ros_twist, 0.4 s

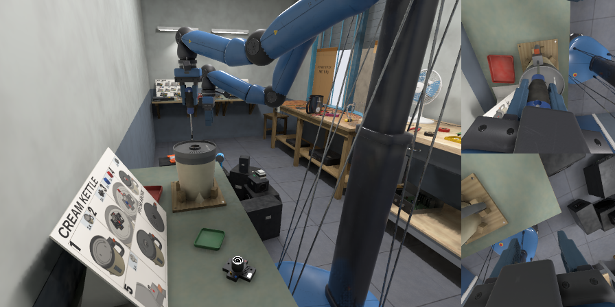R 455 -420 243, 0 0 -100, -14 -99 0, 65. L 532 -230 368, -1 0 -100, -99 16 1, 33. Base. Camera 480 739 507, -10 -93 -35, -99 11 1

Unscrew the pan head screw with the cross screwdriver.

right_twist: {linear: {x: 0.000, y: 0.000, z: 0.000}, angular: {x: 0.00, y: 0.00, z: 0.00}}
right_gripper: {position: 0.065}
left_twist: {linear: {x: -0.001, y: -0.002, z: -0.012}, angular: {x: 0.00, y: 0.00, z: 0.00}}
left_gripper: {position: 0.000}
cmd_vel: {linear: {x: 0.000, y: 0.000}, angular: {z: 0.000}}
